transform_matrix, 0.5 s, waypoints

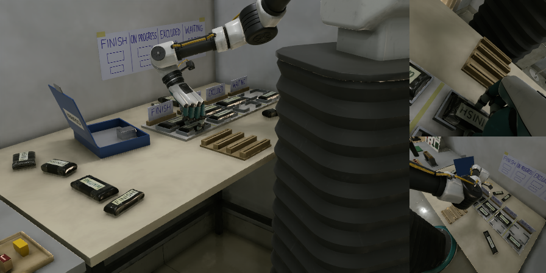R 223 -512 27, 0 1 -100, -51 86 1, 19, tips 15 23 124, 16 69 125, 6 45 63, -10 43 56, -22 41 51. Base. Camera 549 689 476, -27 -89 -37, -95 30 -3
matrix: -0.862 -0.507 0.005 0.223 -0.507 0.862 0.011 -0.512 -0.010 0.007 -1.000 0.027; gripper: 0.019; thumb: 0.015 0.023 0.124; index: 0.016 0.069 0.125; middle: 0.006 0.045 0.063; ring: -0.010 0.043 0.056; little: -0.022 0.041 0.051
base: 0.000 0.000 0.000

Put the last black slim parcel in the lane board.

matrix: -0.862 -0.507 0.005 0.222 -0.507 0.862 0.011 -0.512 -0.010 0.007 -1.000 0.027; gripper: 0.024; thumb: 0.016 0.019 0.124; index: 0.016 0.073 0.125; little: -0.021 0.041 0.051
